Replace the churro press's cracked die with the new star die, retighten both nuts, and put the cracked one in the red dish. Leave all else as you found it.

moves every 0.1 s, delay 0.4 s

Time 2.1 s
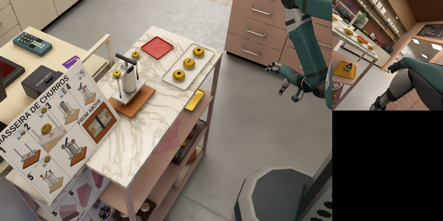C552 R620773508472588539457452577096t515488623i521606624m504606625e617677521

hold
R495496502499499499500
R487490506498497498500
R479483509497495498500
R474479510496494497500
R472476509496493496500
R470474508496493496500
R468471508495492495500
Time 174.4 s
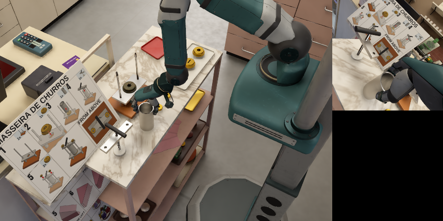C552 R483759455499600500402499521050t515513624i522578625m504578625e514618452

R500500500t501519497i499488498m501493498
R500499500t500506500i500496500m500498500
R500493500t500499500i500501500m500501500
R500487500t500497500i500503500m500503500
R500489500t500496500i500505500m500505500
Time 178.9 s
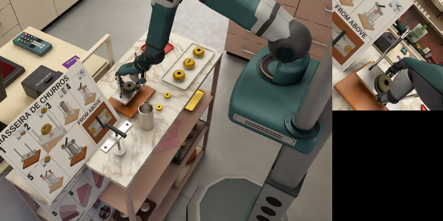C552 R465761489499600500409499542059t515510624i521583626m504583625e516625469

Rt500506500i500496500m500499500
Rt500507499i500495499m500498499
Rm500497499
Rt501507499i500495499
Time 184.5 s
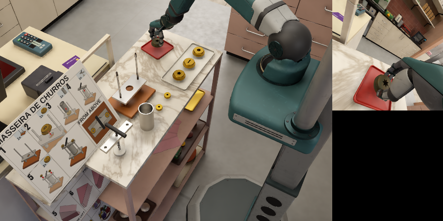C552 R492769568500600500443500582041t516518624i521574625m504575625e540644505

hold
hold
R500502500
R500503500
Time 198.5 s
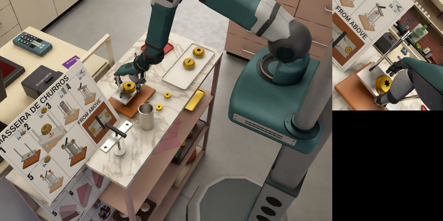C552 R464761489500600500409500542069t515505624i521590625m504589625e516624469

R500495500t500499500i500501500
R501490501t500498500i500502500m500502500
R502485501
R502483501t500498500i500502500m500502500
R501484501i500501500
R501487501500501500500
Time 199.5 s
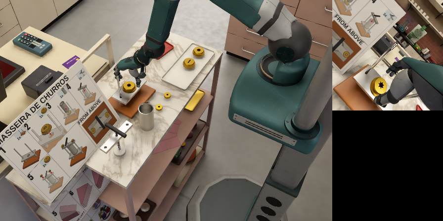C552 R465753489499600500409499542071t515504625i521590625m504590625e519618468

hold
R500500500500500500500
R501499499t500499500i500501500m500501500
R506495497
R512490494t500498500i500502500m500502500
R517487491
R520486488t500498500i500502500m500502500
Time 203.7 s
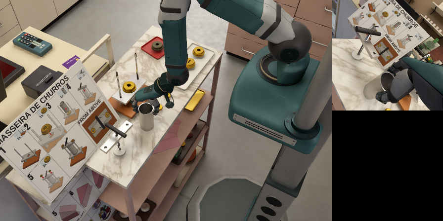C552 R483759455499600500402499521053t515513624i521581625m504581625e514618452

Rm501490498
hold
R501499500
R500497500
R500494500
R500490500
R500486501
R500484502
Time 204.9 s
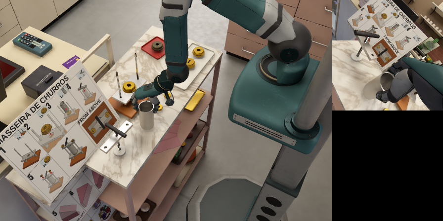C552 R483755455500600500402500522050t515514624i521579625m504579625e516615452

R501476513500503500500
R502476517500504500500
R501476521500506500500
R500478524500506500500
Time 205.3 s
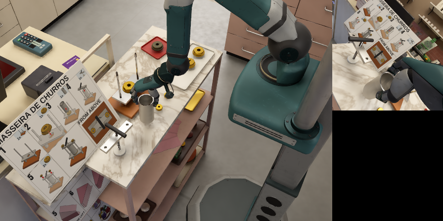C552 R484747457500600500403500524050t515514624i521579625m504579625e521607452

R499481526500506500500
R497485526500506500500
R493488526500505500500
R487491526500505500500
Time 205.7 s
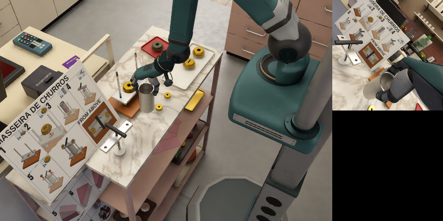C552 R484738464500600500405500530050t516514624i521579625m504579625e528599454

R484494526500504500500
R481495525500503500500
R480496522501502500500
R480498518500502501500
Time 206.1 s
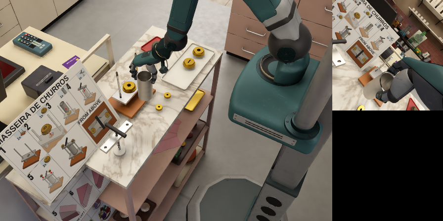C552 R482733474500600500407500537050t516514624i521579625m504579625e534595457

R481500515
R482501513
R483501511
R485502508500500500500
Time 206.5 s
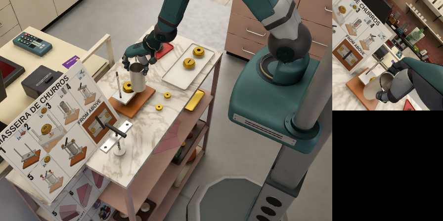C552 R474731484500600500409500541050t516514624i521579625m504579625e533597461

R490502505
R495501502
hold
hold
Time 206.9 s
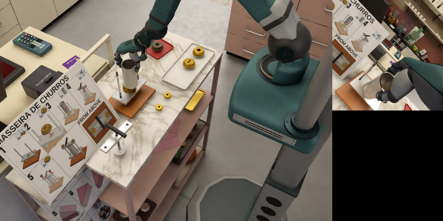C552 R466733488500600500409500542050t516514624i521579625m504579625e530601463

hold
hold
R502500501
R504503501
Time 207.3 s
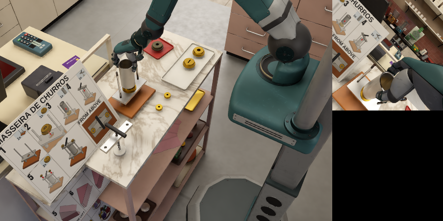C552 R464734489500600500409500542050t516514624i521579625m504579625e529603464

R504504500
R502504500
R501504500
R501504500
R501503501
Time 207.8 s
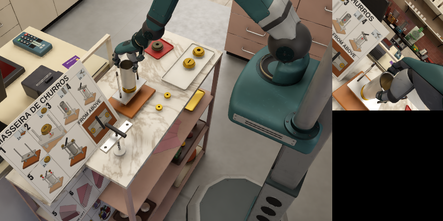C552 R465735489500600500410500543050t516514624i521579625m504579625e529603464

R500502501t500524495
R500502500
R500502499500500500500
hold
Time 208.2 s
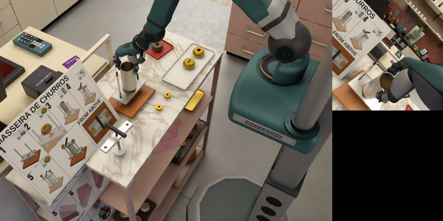C552 R465737489500600500410500543050t516514624i521579625m504579625e528604464

hold
hold
R501500500
R501502500
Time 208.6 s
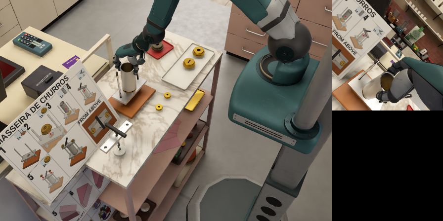C552 R465738489500600500410500543050t515514624i521579625m504579625e527606465

R501502500
R501502500
R502503500
R502503501
hold
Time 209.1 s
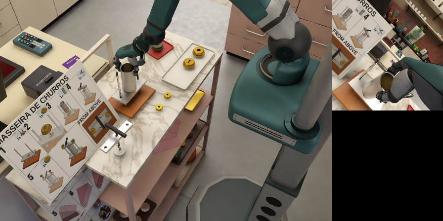C552 R465739489500600500410500543050t515514624i522579625m504579625e526606465

Rt502524495
R501503500
hold
hold
R502501500
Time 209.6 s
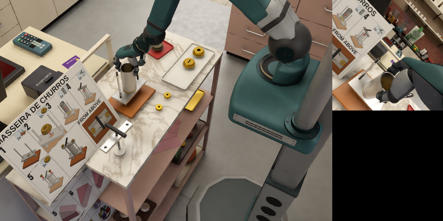C552 R465739490499600500410499543050t515514624i522579625m504579625e526607465

Rt501518498i499488499m500493499
Rt500506500i500496500m500498500
R501502499t500499500i500501500m500501500
Rt500497500i500503500m500503500
Rt500495500i500505500m500505500
Rt500486500i499513500m500513500
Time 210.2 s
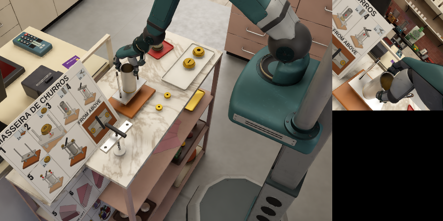C552 R465739490499600500410499543050t516514624i522580625m504579625e526607465

Rt500489500i499513500
Ri499507500m500507500
Rt500499500i500500499
Ri500498500
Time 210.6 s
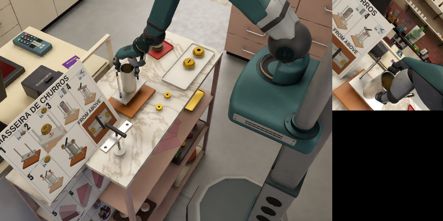C552 R465740489500600500410500543059t516510624i522584626m504584626e526607465

R500498500t499500500
R500493500
R500487500t500499500i500501500m500501500
R500482501t500499500
R500479501t500498500i500502500m500502500
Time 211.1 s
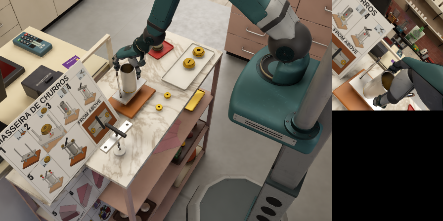C552 R465740489500600500410500543077t515501624i521593625m504593626e526607465

R499477501
R499476500
R499479500
R499483501
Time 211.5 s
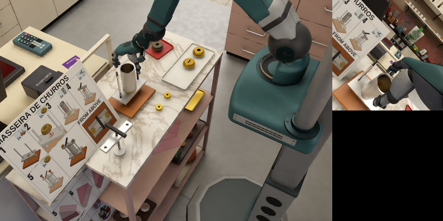C552 R465734490500600500410500543078t515500624i521594625m504594626e528604464

R499490501
hold
hold
hold
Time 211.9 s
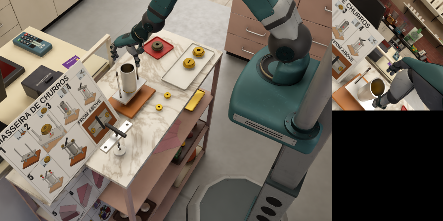C552 R465725490500600500410500543081t515499624i521595626m504595626e533597462

hold
R502494498t500501500
R502487496500499499500t500506501i500497501m500498500
R503483494500498498500t500504500i500496500m500496500
R503483494500497497500t500506501m500498500
R503486492500496496500t500502499i500499499m500496499
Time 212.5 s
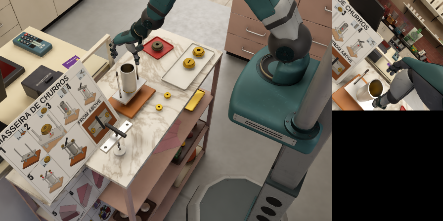C552 R465723490500600500410500543081t515499624i521595626m504595626e535596461

R502489490500495496500t500502500i500497500m500495500
R502493487500494496500i500496500
R502496483500493495500t500504500i500495500m500498500
R501498479501491494500t501512500i500492500m500497500
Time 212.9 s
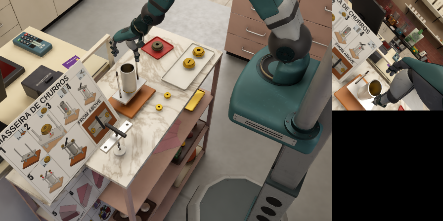C552 R466718488502600500409502540073t515503625i521591626m504592626e538592459

R500498476501489493500t500503500i500496500m500496500
R500499472501487493500i500499500m500499500
R499499468502485492500t500504500i500495500m500496500
R498500466502484492500t500502500i500498500
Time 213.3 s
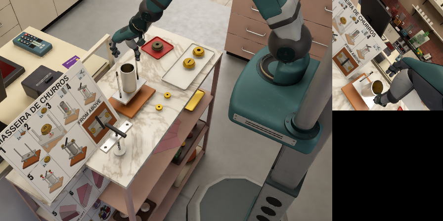C552 R467715483508600501406507533067t515506625i521587625m504588626e540590456

R497501465502483491500t500506500i500496500
R496501465502483491500t500501500i500499500m500497500
R495501465502483492500t500506499i500495499
R495501466502483492500t500501500i500499500m500497500
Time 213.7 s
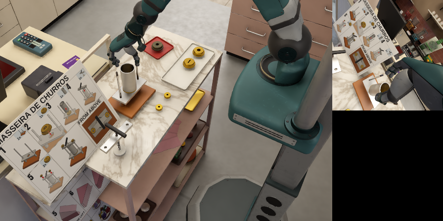C552 R468714472518598506403516516058t515511625i521583625m504585625e540589451

R494503466502483492500t500506499i500495499m500497499
R492505466502483492500t500499500i500500501m500497500
R492507464502483492500t500506499i500496500m500498500
R492508465502483493500t500499500i500500501m500498500
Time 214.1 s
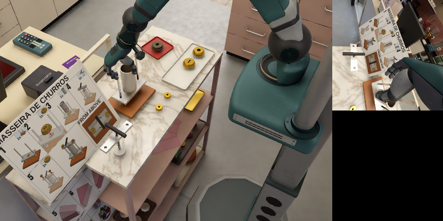C552 R466714459527595514404528493049t515515625i521579625m504581626e537590446

R492510466502483493500i500499500m501500500
R492512468502483493500t500498501m500498500
R492513470502483493500t500499500i500499499m500500501
R493514473502485494500t500506499i500495499m500498499
